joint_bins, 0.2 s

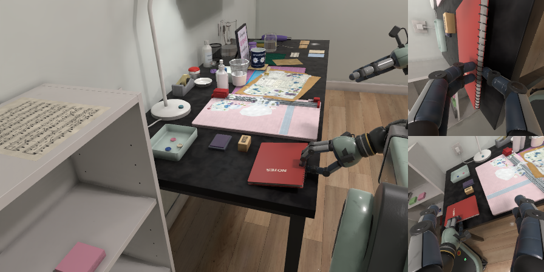R joints 39 94 35 60 -87 27, 552 -303 247, 61 62 -50, 54 -78 -32, 126, tips 0 -75 146, 12 74 147, -12 74 147. L joints -54 72 143 -57 -87 110, 513 -117 34, 60 60 -53, -38 -37 -85, 9, tips 0 18 147, 12 -8 144, -12 -8 144. Torso joints 580. Camera -8 399 562, 79 -32 -52, -41 -91 -7

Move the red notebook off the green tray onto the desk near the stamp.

128 128 128 128 128 128 255 128 128 128 128 128 128 128 128 128 132 132 124 139 133 123 25 128 138 131 128 122 130 128 122 130 128
